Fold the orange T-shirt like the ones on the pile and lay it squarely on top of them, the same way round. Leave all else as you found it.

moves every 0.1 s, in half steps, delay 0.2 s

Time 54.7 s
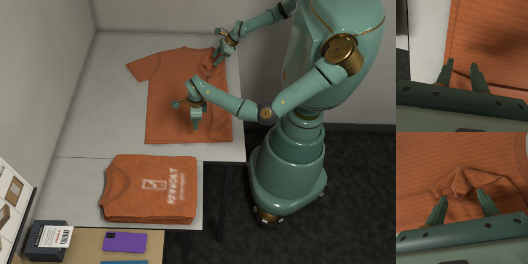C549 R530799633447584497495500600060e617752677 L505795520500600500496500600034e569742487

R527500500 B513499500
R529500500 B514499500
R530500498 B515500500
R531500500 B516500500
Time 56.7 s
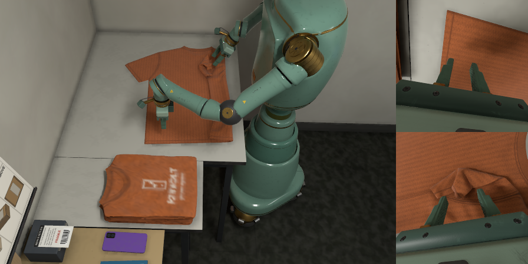C549 R529799633447585497495500600060e608741685 L470795520500600500496500600034e536743487

R526500499e515488503 B513499501
R524500499e515490501 B512499500
R520500498e513490501 B511500500
R520500500e513490501 B510500500
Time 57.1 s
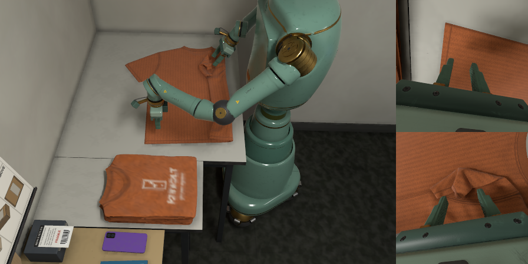C549 R529799633447584497495500600060e605738686 L465795520500600500496500600034e530743487

R518498500e514492499 B509499500
R516500501e511492502 B508499500
R515500501e507492503 B507500500
R512498499e504494501 B505500500
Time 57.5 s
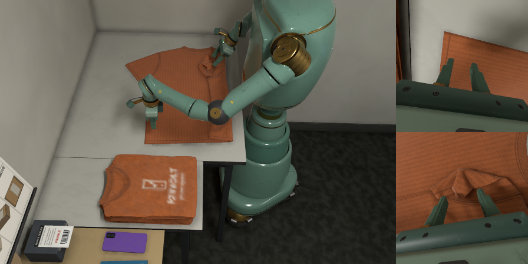C549 R529799633447585497495500600060e604736687 L460795520500600500496500600034e525743487

R510498498e504496501 B504500500
Re504498499 B503500500
R504500499 B502500500
hold
